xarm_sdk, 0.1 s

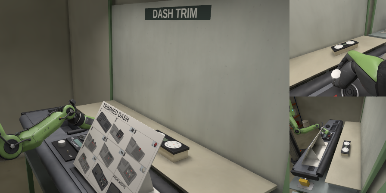R 639 -355 974, 61 27 -74, 41 -91 1, 17, tips 15 24 124, 15 69 125, 6 45 62, -10 43 55. Base. Camera -326 -1192 1505, 83 49 -27, 51 -86 1
arm.set_servo_cartesian([639.3, -355.1, 974.1, 179.6, -42.0, 24.3])
arm.set_gripper_position(152)
arm.move_thumb(14.8, 24.4, 124.0)
arm.move_index(14.8, 68.6, 125.0)
arm.move_middle(6.2, 44.7, 62.4)
arm.move_ring(-10.0, 43.2, 55.4)
base.move(0.0, 0.0, 0.0)

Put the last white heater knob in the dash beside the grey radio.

arm.set_servo_cartesian([610.6, -342.9, 971.0, 180.0, -42.5, 24.8])
arm.set_gripper_position(16)
arm.move_thumb(16.2, 43.7, 118.9)
arm.move_index(17.5, 50.4, 120.0)
arm.move_ring(-9.9, 42.4, 56.0)
